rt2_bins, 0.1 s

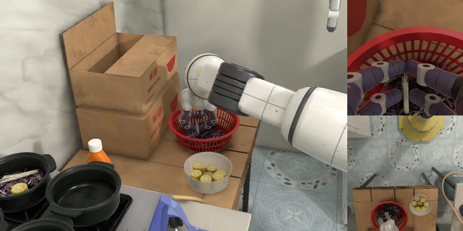R 467 0 639, 0 0 -100, -45 89 0, 202, tips 29 -117 235, 29 116 235, -29 116 235, -29 -116 235. L 1000 70 64, 34 -27 -90, -69 -72 -5, 0, tips 30 12 234, 29 -11 234, -29 -18 234, -29 20 235. Camera -47 1164 1039, 63 -57 -53, -70 -72 -5

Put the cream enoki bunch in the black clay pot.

0 128 128 128 128 128 128 0 128 128 128 128 128 128 128 128 128 128 128 128 128 128 130 128 128 128 254 128 128 128 128 128 128 128 128 128 128 128 128
